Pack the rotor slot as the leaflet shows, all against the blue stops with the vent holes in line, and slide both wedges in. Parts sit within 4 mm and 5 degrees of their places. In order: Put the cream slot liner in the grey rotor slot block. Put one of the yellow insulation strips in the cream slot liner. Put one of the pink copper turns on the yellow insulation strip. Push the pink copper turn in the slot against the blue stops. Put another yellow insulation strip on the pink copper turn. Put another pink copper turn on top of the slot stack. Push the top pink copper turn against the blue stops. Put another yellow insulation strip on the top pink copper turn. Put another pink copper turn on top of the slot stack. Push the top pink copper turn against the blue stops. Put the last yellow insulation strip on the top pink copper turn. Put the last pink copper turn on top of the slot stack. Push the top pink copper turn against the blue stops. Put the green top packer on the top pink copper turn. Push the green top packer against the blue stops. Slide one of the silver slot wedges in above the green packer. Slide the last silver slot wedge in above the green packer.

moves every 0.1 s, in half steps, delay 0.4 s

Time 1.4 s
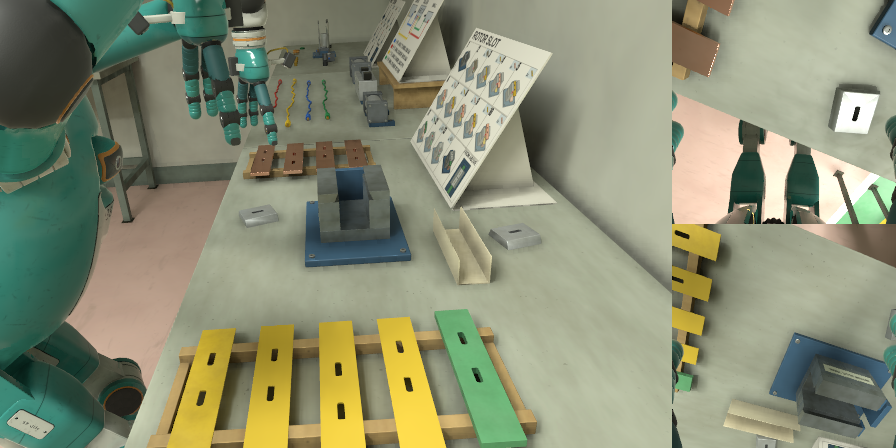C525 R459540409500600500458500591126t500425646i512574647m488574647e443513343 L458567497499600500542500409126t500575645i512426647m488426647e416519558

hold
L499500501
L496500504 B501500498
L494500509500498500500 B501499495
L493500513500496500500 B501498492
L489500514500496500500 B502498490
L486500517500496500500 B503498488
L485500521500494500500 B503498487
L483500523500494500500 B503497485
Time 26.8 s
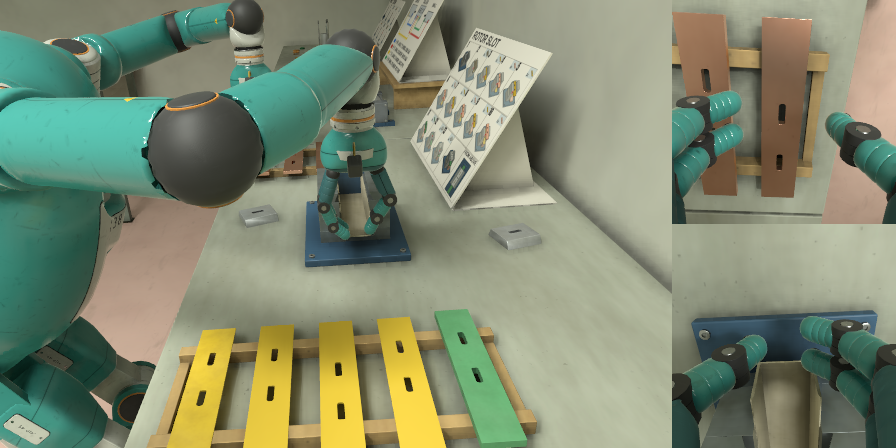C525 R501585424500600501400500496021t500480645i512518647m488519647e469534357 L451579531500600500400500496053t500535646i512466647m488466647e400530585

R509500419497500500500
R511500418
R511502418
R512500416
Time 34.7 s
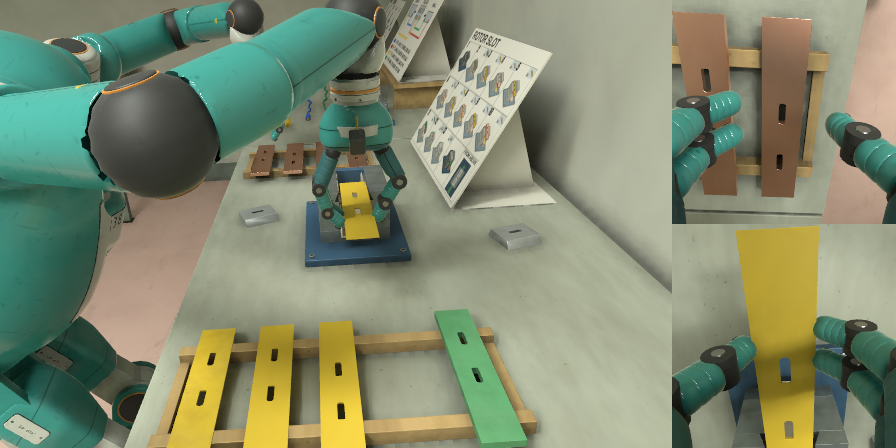C525 R501574414500600500400500496035t500474645i512526646m488526646e464528351 L451579531500600500400500496053t500535646i512466647m488466647e400529585

R500502520
R500500508
hold
hold
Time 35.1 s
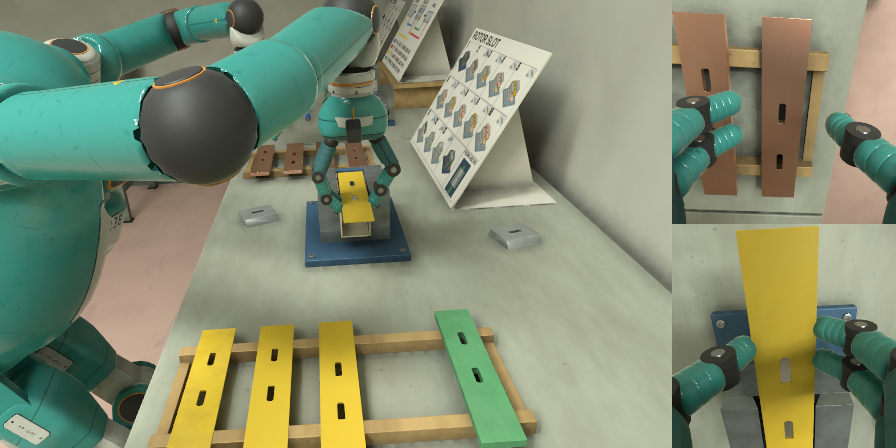C525 R501574425500600500400500496035t500474645i512526646m488526646e469530359 L451579531500600500400500496053t500535646i512466647m488466647e400529585

R500502500
R500506500
R501508499501500499500
R501512499
R501514499
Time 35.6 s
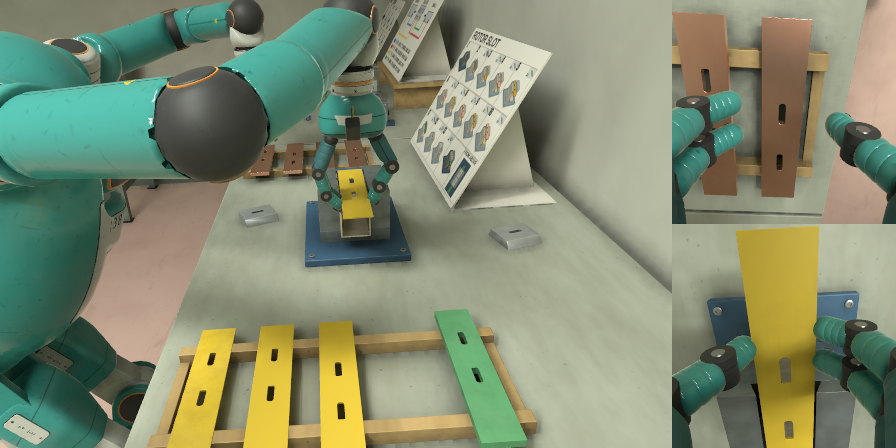C525 R501574427500600500400500496035t500474645i512526646m488526646e470530360 L451579531500600500400500496053t500535646i512466647m488466647e400529585

R501516499501500501500
R501516499
R500514497
R499514499
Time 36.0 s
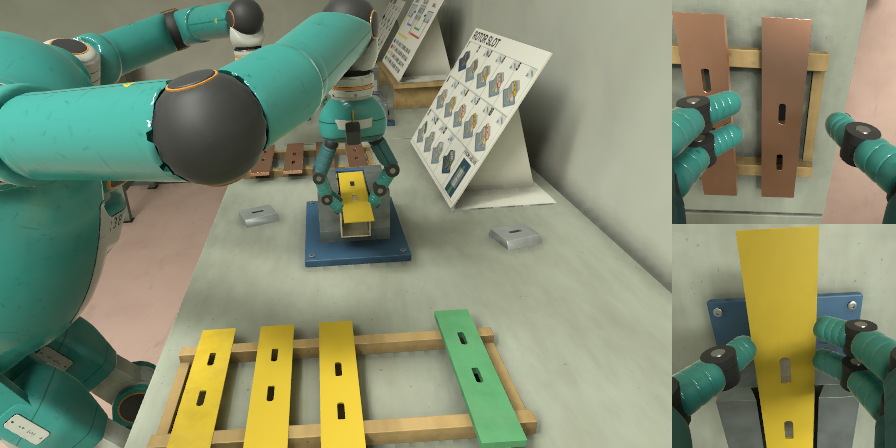C525 R501576426501600501400501496035t500474645i512526646m488526646e470531359 L451579531500600500400500496053t500535646i512466647m488466647e400529585

R500514500
R500514500
R500514500
R500516500
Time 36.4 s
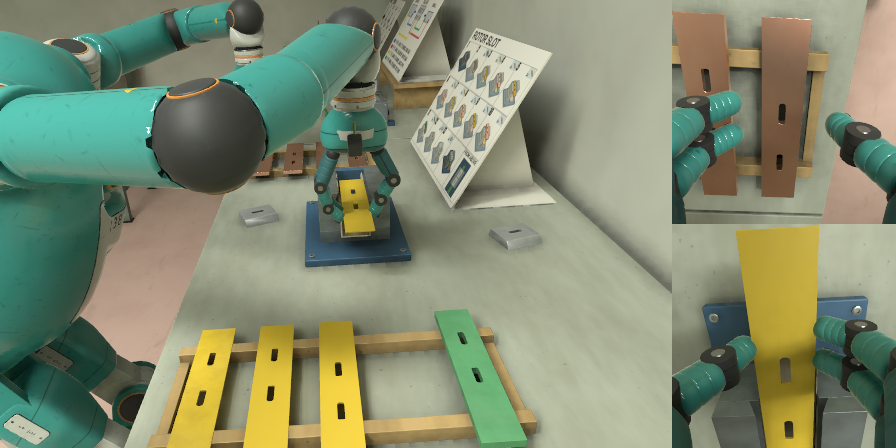C525 R501580426500600501400500496035t500474645i512526646m488526646e469532358 L451579531500600500400500496053t500535646i512466647m488466647e400529585

R500516500
R500514500
R500514500
R500516500
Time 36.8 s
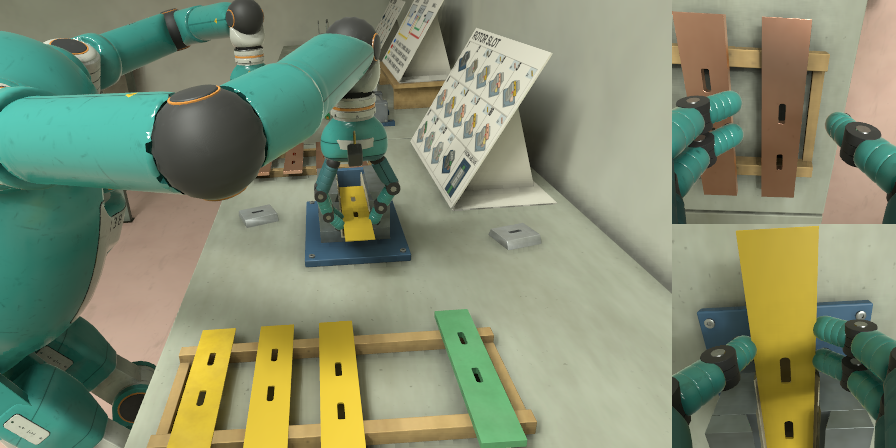C525 R501583426500600501400500496035t500474645i512526646m488526646e469534358 L451579531500600500400500496053t500535646i512466647m488466647e400529585

R500516500
R500514500
R499514499
R499512499
